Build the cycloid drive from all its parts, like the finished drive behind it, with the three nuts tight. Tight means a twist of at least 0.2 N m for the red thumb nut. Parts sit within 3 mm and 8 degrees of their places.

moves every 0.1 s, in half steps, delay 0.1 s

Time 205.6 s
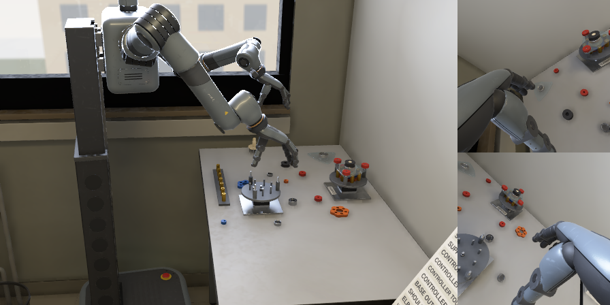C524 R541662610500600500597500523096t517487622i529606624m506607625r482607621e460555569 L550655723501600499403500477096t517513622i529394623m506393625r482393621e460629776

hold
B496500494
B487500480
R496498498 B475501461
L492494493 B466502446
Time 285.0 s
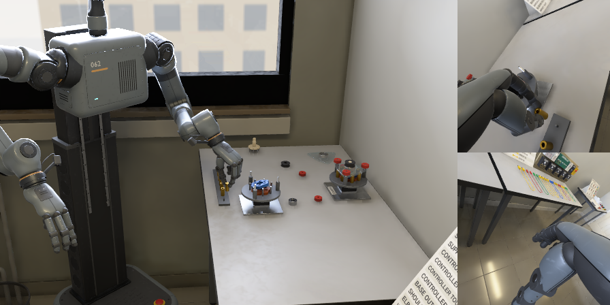C524 R396679531500600500571500429096t517487622i529606623m506607625r482607621e319572578 L508696643500600499412501548002t517467624i525442625m506456569r487459561e457662740

L570436469502466499500
L576446467502468499500
L582458465500468500500
L574484468500472500500
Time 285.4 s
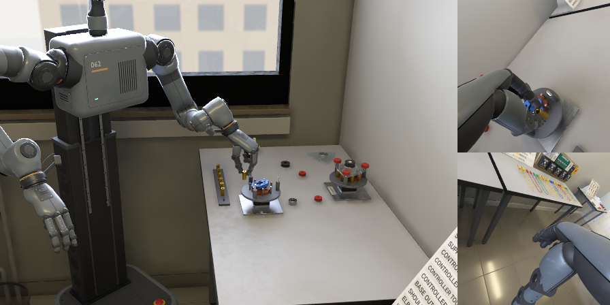C524 R396679531500600500571500429096t517487622i529606623m506607625r482607621e319572578 L523683637500600499403500526002t517467624i525442625m506456569r487459561e467665723

L559520475502476499500
L536540485502484499500
L516540495
L503526500499498498500
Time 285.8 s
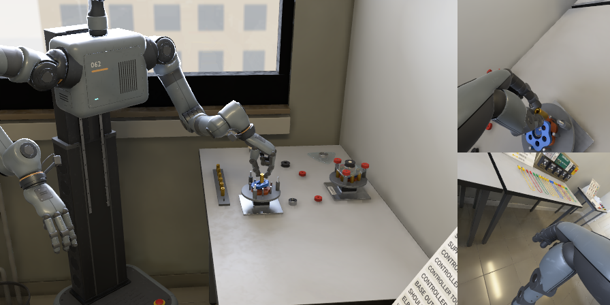C524 R396680531500600500571500429096t517487622i529606623m506607625r482607621e319572578 L536684632499600500400499508002t517467624i525442625m506456569r487459561e473665711

L498512501
hold
hold
hold
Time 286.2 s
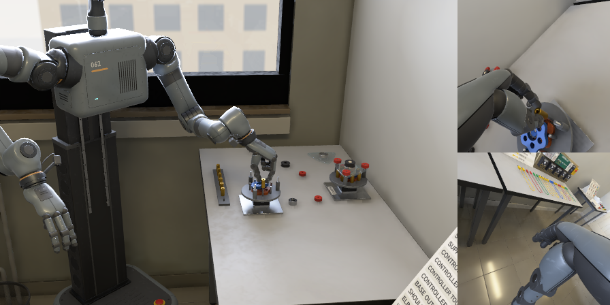C524 R396679531500600500571500429096t517487622i529606623m506607625r482607621e319572578 L536688632500600499400500507002t517467624i525442625m506456569r487459561e472665712

hold
L501500504497500500500
L501504504
L501508502497500500500
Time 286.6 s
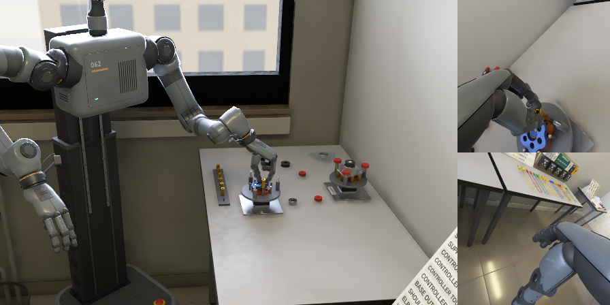C524 R396680531500600500571500429096t517487622i529606623m506607625r482607621e319572578 L536688632500600499400500508002t517467624i525442625m506456569r487459561e472665712

L500510500
L500510500
L500510500e504498505
L500510500
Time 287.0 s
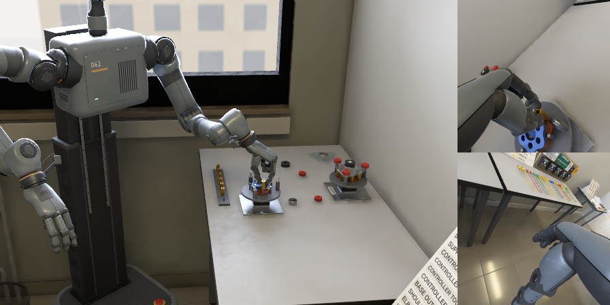C524 R396680531500600500571500429096t517487622i529606623m506607625r482607621e319572578 L536690632500600498400501508002t517467624i525442625m506456569r487459561e471666713

L500510500
L500510500
L500510500
L500510500
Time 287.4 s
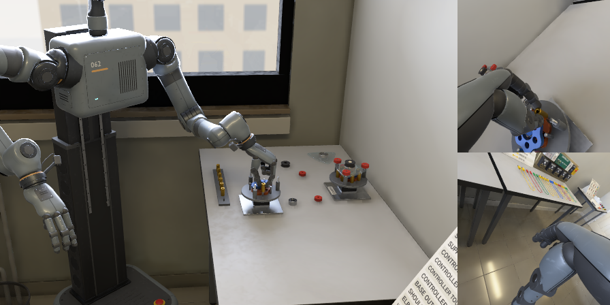C524 R396679531500600500571500429096t517487622i529606623m506607625r482607621e319572578 L536692632500600498400501508002t517467624i525442625m506456569r487459561e471665714

L500510500
L500510500
L500510500
L500510500
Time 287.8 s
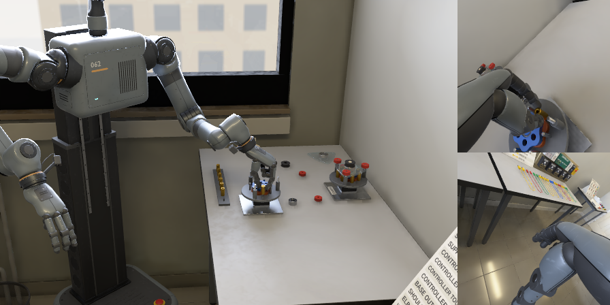C524 R396679531500600500571500429096t517487622i529606623m506607625r482607621e319572578 L536694632500600498400501508002t517467624i525442625m506456569r487459561e471666714

L500510500
L500510500
L500500500
hold
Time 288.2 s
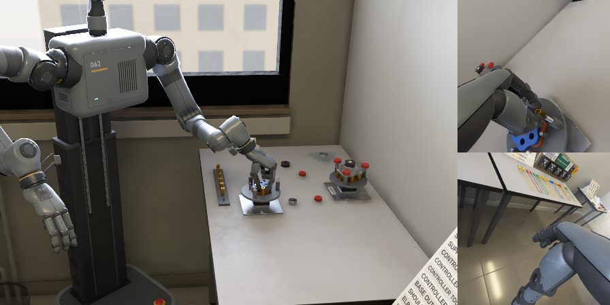C524 R396679531500600500571500429096t517487622i529606623m506607625r482607621e319572578 L536696632501600497400501507002t516467624i524442625m506456569r487459561e470666714

hold
hold
hold
hold
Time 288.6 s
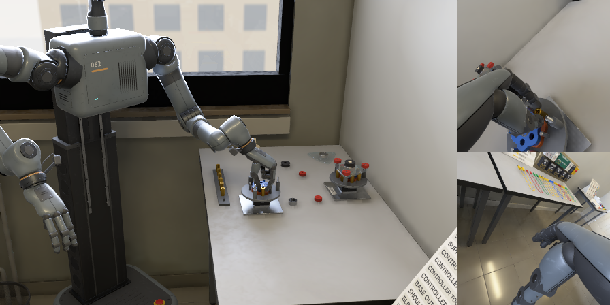C524 R396680531500600500571500429096t517487622i529606623m506607625r482607621e319572578 L536696632500600498400501508002t517467624i524442625m506456569r487459561e470666714

hold
hold
L501502502501500502500
hold
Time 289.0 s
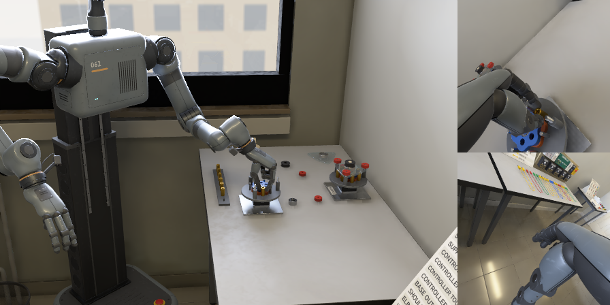C524 R396679531500600500571500429096t517487622i529606623m506607625r482607621e319572578 L536696632500600498400500508002t517467624i524442625m506456569r487459561e470666714

L501500502
L500502503
hold
L498500501
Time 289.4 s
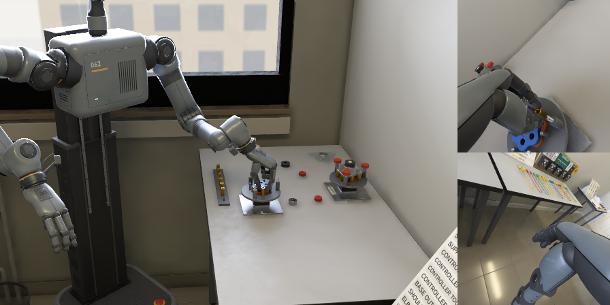C524 R396680531500600500571500429096t517487622i529606623m506607625r482607621e319572578 L536696632500600498400500508002t517467624i524442625m506456569r487459561e470666714

hold
L500502497
L502502499
hold
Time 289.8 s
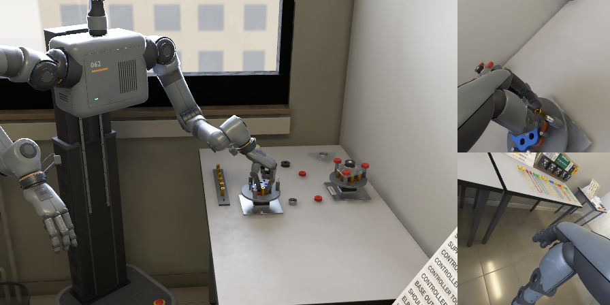C524 R396679531500600500571500429096t517487622i529606623m506607625r482607621e319572578 L536696632500600498400500507002t517467624i525442625m506456569r487459561e470666714

hold
L501500502
hold
hold
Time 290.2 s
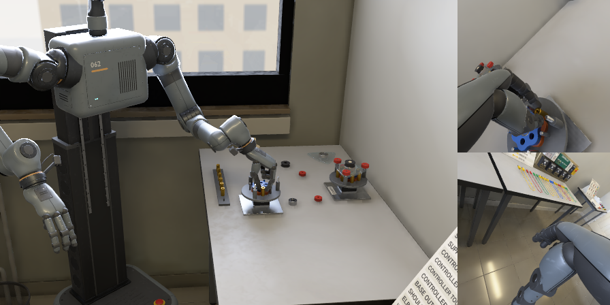C524 R396680531500600500571500429096t517487622i529606623m506607625r482607621e319572578 L536696632500600498400500508002t517467624i525442625m506456569r487459561e470666714

L500498500
L500490500
L500482500
L500476500499500498500
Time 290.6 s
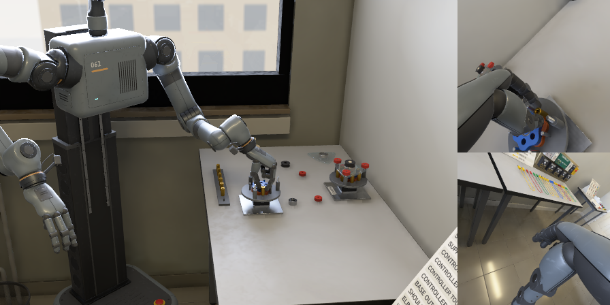C524 R396680531500600500571500429096t517487622i529606623m506607625r482607621e319572578 L536695632500600498400500507002t517467624i525442625m506456569r487459561e470666714

L500474500
L500476500
L500478500
hold
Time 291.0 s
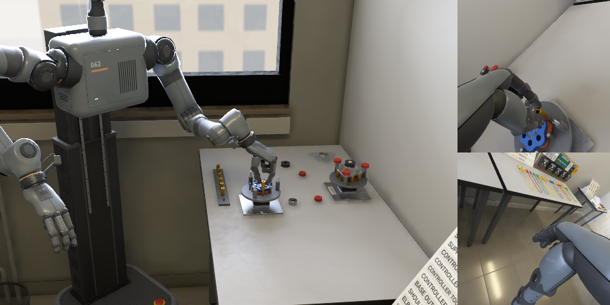C524 R396679531500600500571500429096t517487622i529606623m506607625r482607621e319572578 L536689632500600498400501507002t517467624i525442625m506456569r487459561e471666713

L500496500
hold
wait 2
L500502500
hold
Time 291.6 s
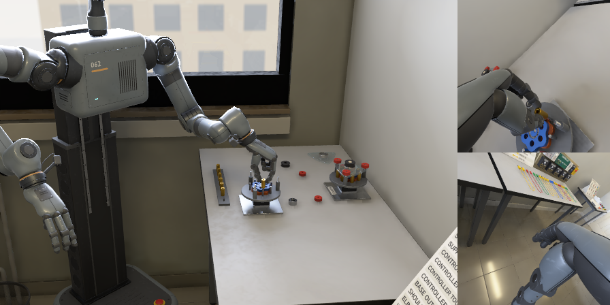C524 R396679531500600500571500429096t517487622i529606623m506607625r482607621e319572578 L536688632500600498400500507002t517467624i525442625m506456569r487459561e471665713

L500506500
L500510500
L500512500
L500510500
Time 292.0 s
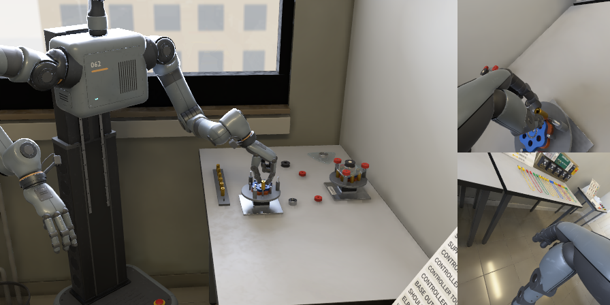C524 R396679531500600500571500429096t517487622i529606623m506607625r482607621e319572578 L536690632500600498400500507002t517467624i525442625m506456569r487459561e471666713

L500510500499500498500
L500510500
L500510500
L500510500
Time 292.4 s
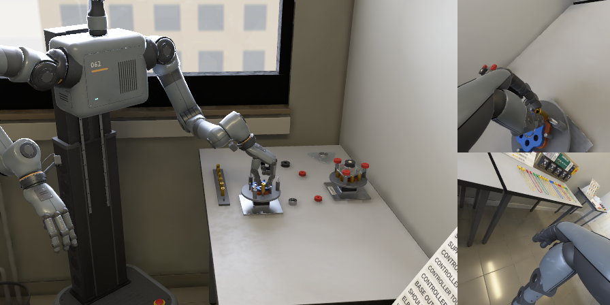C524 R396679531500600500571500429096t517487622i529606623m506607625r482607621e319572578 L536692632501600497400501507002t517467624i525442625m506456569r487459561e470666713

L500510500
L500510500
L500512500
L500512500
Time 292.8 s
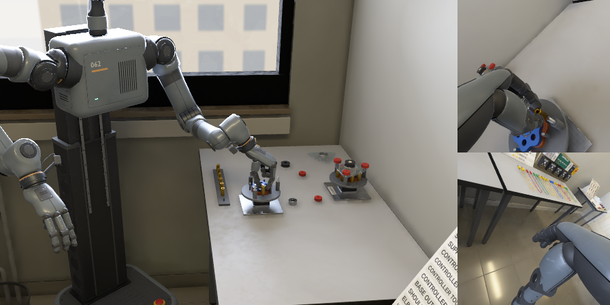C524 R396679531500600500571500429096t517487622i529606623m506607625r482607621e319572578 L536694632501600497400501507002t517467624i524442625m506456569r487459561e470666714

L501510502
L501510502
hold
hold
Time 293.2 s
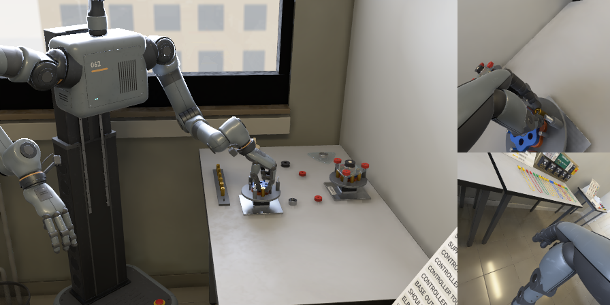C524 R396679531500600500571500429096t517487622i529606623m506607625r482607621e319572578 L536696632501600497400501507002t517468624i524442625m506456569r487459561e469666714

L500502500t500497499i500501500
Lt500499500
L502500499t500501500i500499500
L502496499t500502500
L500482500t500502500i500498500
L498466501500502500500t500499500i500500499
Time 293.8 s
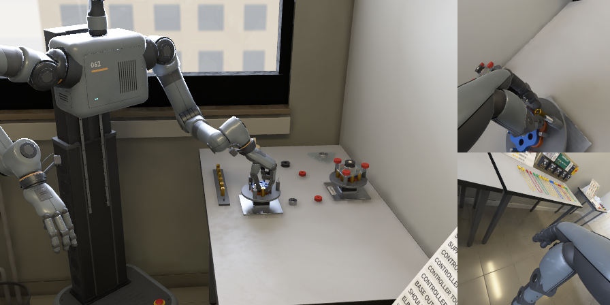C524 R396680531500600500571500429096t517487622i529606623m506607625r482607621e319572578 L536696632501600498400501507004t517469624i525441625m506456569r487459561e470666714

L492444506500510500500t500502500i500497500m500500501r500500501e515494509
L483432513500518500500t501505500i501493500m500500503r500501503e513492520
L462454527502526499500t500505500m500500504r500501504e494496545
L445490540502530499500m500500504e474498568
